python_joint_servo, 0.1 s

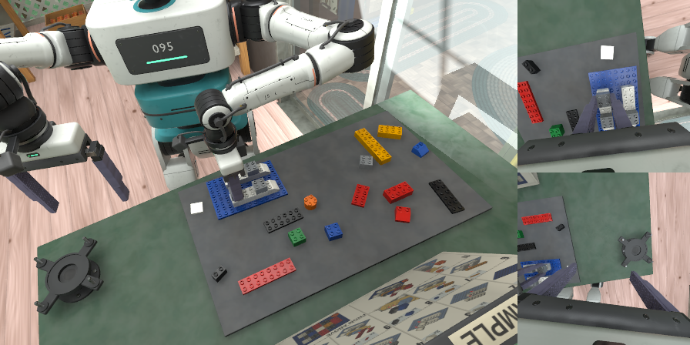R joints 121 29 -103 81 -64 97 -129, 495 -154 237, 0 0 -100, 0 -100 0, 128. L joints 99 34 -99 112 96 -84 0, 400 111 64, 0 0 -100, -97 -23 0, 30. Torso joints 348. Base. Camera 895 176 718, -64 0 -77, 13 99 -10
right.servo_j([2.105, 0.505, -1.792, 1.422, -1.120, 1.688, -2.250])
right.gripper.move(0.128)
left.servo_j([1.736, 0.591, -1.728, 1.957, 1.675, -1.460, 0.008])
left.gripper.move(0.030)
torso.move(0.348)
base.move(0.000, 0.000, 0.000)

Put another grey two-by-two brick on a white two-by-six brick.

left.servo_j([1.728, 0.587, -1.732, 1.954, 1.666, -1.455, 0.008])
left.gripper.move(0.000)
